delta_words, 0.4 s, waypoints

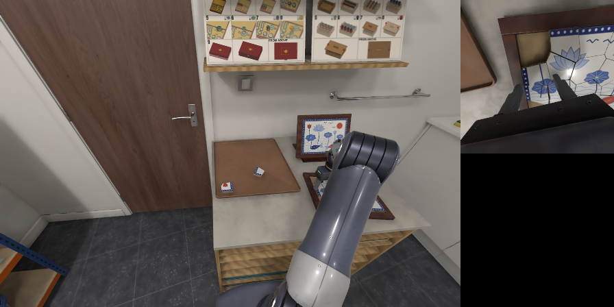R 441 629 522, 0 100 0, 99 0 15, 65. Base. Camera 1492, 0 63 77, 100 0 0

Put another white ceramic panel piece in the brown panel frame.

R up 26 away 1 tipaway 0 B500500500
